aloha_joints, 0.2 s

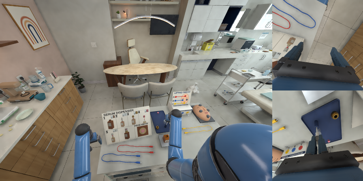R joints 34 7 101 4 -89 -10, 480 -465 126, 31 -13 -94, 39 92 0, 11. L joints -3 8 106 0 -114 3, 471 197 144, 0 0 -100, 0 100 0, 94. Torso joints 843. Base. Camera 112 -26 900, 74 -24 -63, -31 -95 0
[-0.047, 0.135, 1.852, 0.000, -1.988, 0.047, 1.00, 0.588, 0.129, 1.759, 0.061, -1.547, -0.174, 0.12, 0.843, 0.000, 0.000, 0.000]

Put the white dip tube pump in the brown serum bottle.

[-0.047, 0.135, 1.852, 0.000, -1.988, 0.047, 1.00, 0.588, 0.145, 1.815, 0.061, -1.619, -0.169, 0.09, 0.843, 0.000, 0.000, 0.000]
